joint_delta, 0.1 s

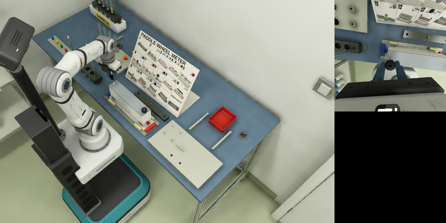R joints -26 -17 132 0 64 -167, 305 117 165, 1 -1 -100, 23 -97 1, 29. Torso joints 420. Base. Camera -207 -819 1356, 39 40 -83, 72 -69 0

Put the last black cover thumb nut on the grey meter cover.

R500512524500464500492 B500500500
